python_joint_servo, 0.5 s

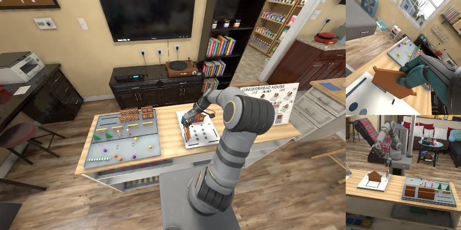R joints 36 21 20 108 30 72 -120, 397 -8 992, -9 4 -100, -1 100 4, 2, tips 12 30 104, 20 44 105, 5 45 105. Torso joints 585. Base. Camera 16 145 1554, 64 -11 -76, -17 -98 0
arm.servo_j([0.630, 0.373, 0.355, 1.886, 0.530, 1.251, -2.094])
arm.gripper.move(0.002)
arm.move_thumb(0.012, 0.030, 0.104)
arm.move_index(0.020, 0.044, 0.105)
arm.move_middle(0.005, 0.045, 0.105)
torso.move(0.585)
base.move(0.000, 0.000, 0.000)

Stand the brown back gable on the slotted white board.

arm.servo_j([0.607, 0.377, 0.341, 1.727, 0.598, 1.296, -1.849])
arm.gripper.move(0.000)
arm.move_thumb(0.014, 0.043, 0.099)
arm.move_index(0.018, 0.037, 0.103)
arm.move_middle(0.005, 0.040, 0.102)
